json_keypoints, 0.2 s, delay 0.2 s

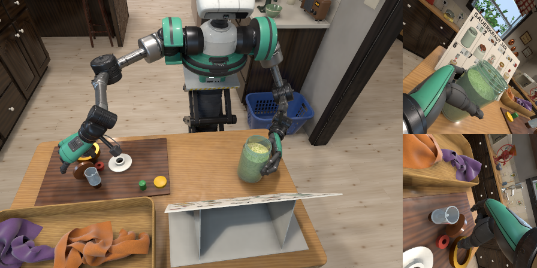R 539 -554 93, -30 -22 -93, 57 -82 0, 59, tips 15 -4 124, 15 97 125, 6 43 74, -10 40 66, -21 39 60. L 584 50 89, 28 -94 -20, -96 -29 -1, 96, tips 15 12 123, 20 -104 125, 4 -99 125, -12 -99 122, -28 -94 107. Base. Camera 1069 -250 760, -67 14 -73, 15 99 5
{"right": {"points": [575.2, -527.7, 204.6, 516.0, -521.1, 93.2, 561.3, -586.0, 93.4], "thumb": [15.1, -3.7, 124.5], "index": [15.4, 97.4, 125.2], "middle": [6.2, 43.5, 74.5], "ring": [-10.0, 40.4, 65.7], "little": [-21.3, 39.1, 59.5]}, "left": {"points": [549.5, 162.7, 113.7, 528.1, 33.5, 88.9, 639.2, 67.0, 90.0], "thumb": [14.6, 11.8, 123.1], "index": [20.4, -104.1, 124.7], "middle": [3.9, -99.2, 125.0], "ring": [-11.9, -98.9, 121.5], "little": [-27.9, -94.3, 107.3]}, "base": [0.0, 0.0, 0.000]}

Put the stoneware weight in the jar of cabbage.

{"right": {"points": [572.4, -527.0, 175.7, 511.7, -517.6, 64.1, 561.1, -587.2, 64.0], "thumb": [15.1, -8.5, 124.5], "index": [15.4, 101.2, 125.2], "middle": [6.2, 43.5, 74.6], "ring": [-10.0, 40.4, 65.8], "little": [-21.0, 39.1, 59.4]}, "left": {"points": [549.5, 161.6, 113.7, 533.9, 34.2, 88.9, 633.3, 64.2, 89.6], "thumb": [14.9, -6.1, 127.6], "index": [20.4, -94.9, 127.2], "middle": [3.9, -89.2, 126.0], "ring": [-12.3, -96.8, 122.3], "little": [-27.9, -94.1, 107.6]}, "base": [0.0, 0.2, 0.000]}
